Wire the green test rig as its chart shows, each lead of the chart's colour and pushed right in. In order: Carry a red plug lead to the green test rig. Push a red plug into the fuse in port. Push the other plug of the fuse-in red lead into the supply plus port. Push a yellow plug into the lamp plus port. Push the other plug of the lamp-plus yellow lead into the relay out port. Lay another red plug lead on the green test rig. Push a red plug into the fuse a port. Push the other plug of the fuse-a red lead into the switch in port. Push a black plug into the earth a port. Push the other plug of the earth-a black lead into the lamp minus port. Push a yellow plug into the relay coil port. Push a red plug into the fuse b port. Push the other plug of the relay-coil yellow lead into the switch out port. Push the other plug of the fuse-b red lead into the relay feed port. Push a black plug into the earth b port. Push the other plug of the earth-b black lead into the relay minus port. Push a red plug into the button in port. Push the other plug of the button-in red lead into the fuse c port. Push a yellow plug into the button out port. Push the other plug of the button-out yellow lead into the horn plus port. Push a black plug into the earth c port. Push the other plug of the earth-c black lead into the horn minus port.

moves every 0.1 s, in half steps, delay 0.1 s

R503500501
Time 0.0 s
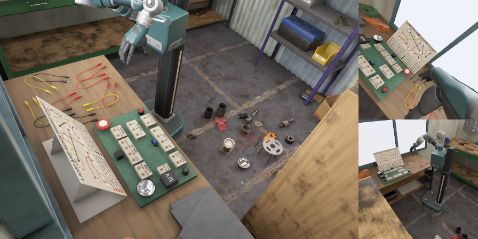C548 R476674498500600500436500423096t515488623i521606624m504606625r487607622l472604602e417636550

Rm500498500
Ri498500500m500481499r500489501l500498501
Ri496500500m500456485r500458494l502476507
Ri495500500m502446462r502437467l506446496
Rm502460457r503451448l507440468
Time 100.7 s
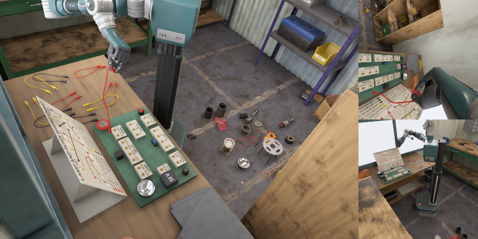C548 R461655450480585451593500464001t518535624i516557625m507544567r490542559l478541553e389643527

hold
hold
hold
hold
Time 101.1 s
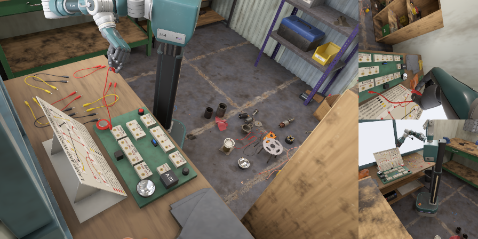C548 R461655450480585450593500464001t517535624i516557625m507544567r490542559l478541553e389643527

hold
hold
hold
hold
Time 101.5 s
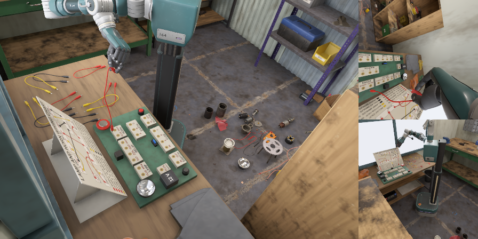C548 R461655450480585450593500464001t517535624i516557625m507544567r490542559l478541553e389643527

hold
hold
hold
hold
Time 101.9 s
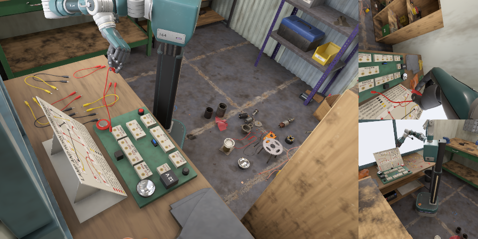C548 R461655450480585450593500464001t517535624i516557625m507544567r490542559l478541553e389643527

hold
hold
hold
hold
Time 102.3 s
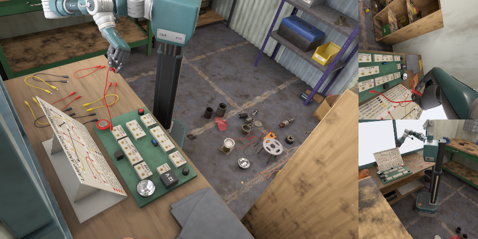C548 R461655450480585450593500464001t517535624i516557625m507544567r490542559l478541553e389643527

hold
hold
hold
hold
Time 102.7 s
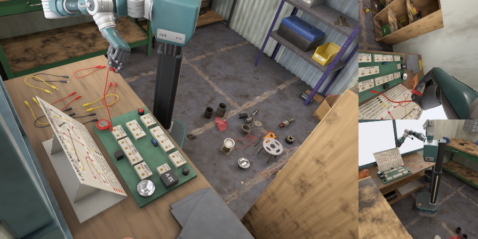C548 R461655450480585450593500464001t517535624i516557625m507544567r490542559l478541553e389643527

hold
hold
hold
R506498500
